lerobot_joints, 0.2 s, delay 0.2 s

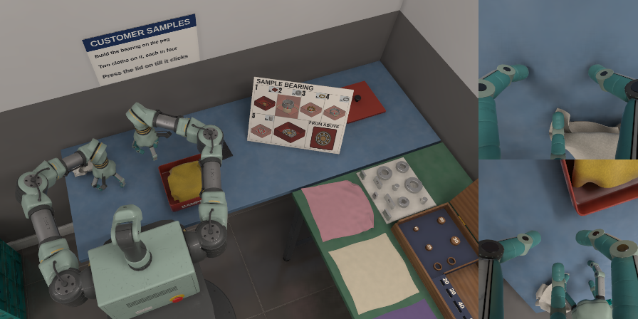R joints 92 23 -86 78 -128 116 66, 576 -119 130, 0 0 -100, -64 77 0, 50, tips 0 -33 147, 29 17 147, -28 16 147. L joints 96 15 -117 77 -100 78 147, 565 76 15, 1 0 -100, -34 94 -1, 83, tips 0 50 147, 43 -25 147, -43 -25 147. Torso joints 308. Base. Camera -441 -119 1560, 50 -19 -84, -35 -94 1
{"right_j1.pos": 91.7, "right_j2.pos": 22.7, "right_j3.pos": -85.8, "right_j4.pos": 78.0, "right_j5.pos": -128.5, "right_j6.pos": 116.5, "right_j7.pos": 66.4, "right_grip.pos": 35, "right_thumb_x.pos": 0.0, "right_thumb_y.pos": -33.0, "right_thumb_z.pos": 146.6, "right_index_x.pos": 28.9, "right_index_y.pos": 16.7, "right_index_z.pos": 147.1, "right_middle_x.pos": -28.4, "right_middle_y.pos": 16.1, "right_middle_z.pos": 146.7, "left_j1.pos": 96.5, "left_j2.pos": 14.5, "left_j3.pos": -117.4, "left_j4.pos": 77.3, "left_j5.pos": -99.8, "left_j6.pos": 78.0, "left_j7.pos": 146.7, "left_grip.pos": 59, "left_thumb_x.pos": 0.0, "left_thumb_y.pos": 49.7, "left_thumb_z.pos": 146.8, "left_index_x.pos": 42.7, "left_index_y.pos": -24.7, "left_index_z.pos": 147.1, "left_middle_x.pos": -43.4, "left_middle_y.pos": -25.1, "left_middle_z.pos": 146.7, "t1.pos": 307.6, "forward.pos": 0.0, "left.pos": 0.0, "turn_left.pos": 0.0}

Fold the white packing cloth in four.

{"right_j1.pos": 91.7, "right_j2.pos": 22.7, "right_j3.pos": -85.8, "right_j4.pos": 77.9, "right_j5.pos": -128.5, "right_j6.pos": 116.5, "right_j7.pos": 66.3, "right_grip.pos": 35, "right_thumb_x.pos": 0.0, "right_thumb_y.pos": -32.2, "right_thumb_z.pos": 146.6, "right_index_x.pos": 28.9, "right_index_y.pos": 16.9, "right_index_z.pos": 147.0, "right_middle_x.pos": -27.7, "right_middle_y.pos": 16.3, "right_middle_z.pos": 146.6, "left_j1.pos": 97.1, "left_j2.pos": 16.1, "left_j3.pos": -117.8, "left_j4.pos": 84.4, "left_j5.pos": -101.7, "left_j6.pos": 77.2, "left_j7.pos": 152.5, "left_grip.pos": 58, "left_thumb_x.pos": 0.0, "left_thumb_y.pos": 49.7, "left_thumb_z.pos": 146.8, "left_index_x.pos": 46.1, "left_index_y.pos": -25.6, "left_index_z.pos": 146.9, "left_middle_x.pos": -40.9, "left_middle_y.pos": -23.9, "left_middle_z.pos": 147.1, "t1.pos": 307.5, "forward.pos": 0.0, "left.pos": -0.1, "turn_left.pos": 0.0}
